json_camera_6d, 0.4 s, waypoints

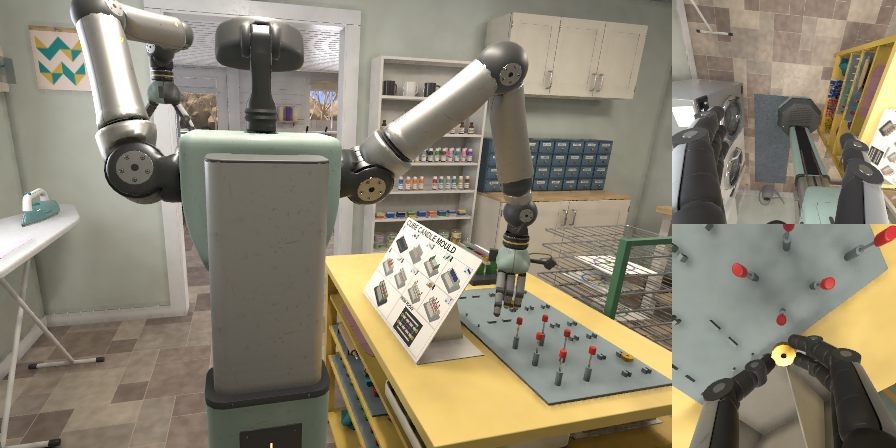R 443 196 1039, -3 97 26, -37 23 -90, 17, tips 0 -18 144, 23 14 146, 0 17 146, -23 78 145. L -502 -269 1191, -3 96 27, 97 -4 24, 126, tips 0 76 145, 23 -74 147, 0 -74 147, -23 -74 147. Base. Camera 1432, 3 -96 -26
{"right": {"position": [0.443, 0.196, 1.039], "rotation": [0.930, 0.120, -0.348, -0.367, 0.233, -0.901], "gripper": 0.017, "thumb": [0.000, -0.018, 0.144], "index": [0.023, 0.014, 0.146], "middle": [0.000, 0.017, 0.146], "ring": [-0.023, 0.078, 0.145]}, "left": {"position": [-0.502, -0.269, 1.191], "rotation": [-0.241, -0.265, 0.934, 0.970, -0.037, 0.240], "gripper": 0.126, "thumb": [0.000, 0.076, 0.145], "index": [0.023, -0.074, 0.147], "middle": [0.000, -0.074, 0.147], "ring": [-0.023, -0.074, 0.147]}, "base": [0.000, 0.000, 0.000]}

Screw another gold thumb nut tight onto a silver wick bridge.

{"right": {"position": [0.439, 0.194, 1.042], "rotation": [0.930, 0.115, -0.350, -0.367, 0.230, -0.901], "gripper": 0.002, "thumb": [0.000, -0.013, 0.143], "index": [0.023, 0.011, 0.144], "middle": [0.000, 0.010, 0.144], "ring": [-0.023, 0.078, 0.145]}, "left": {"position": [-0.507, -0.267, 1.197], "rotation": [-0.242, -0.260, 0.935, 0.970, -0.039, 0.240], "gripper": 0.126, "thumb": [0.000, 0.076, 0.145], "index": [0.023, -0.074, 0.147], "middle": [0.000, -0.074, 0.147], "ring": [-0.023, -0.074, 0.147]}, "base": [0.110, -0.013, -0.002]}
